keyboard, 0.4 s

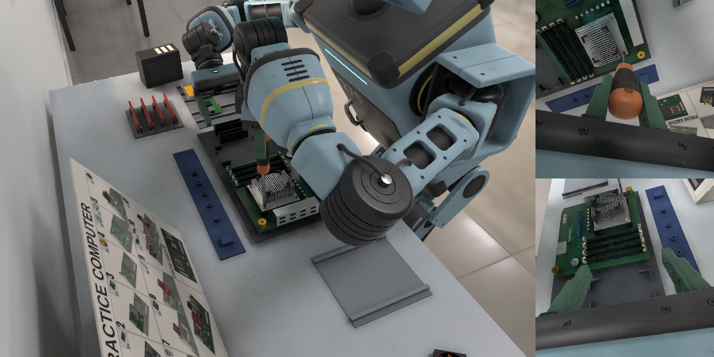R -106 601 904, 33 57 -75, -92 0 -40, 90. L -19 523 681, -1 100 0, -18 0 -98, 31. Base. Camera 732, -1 66 75, 100 2 0

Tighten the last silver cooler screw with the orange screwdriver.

L> r5 e7 x31
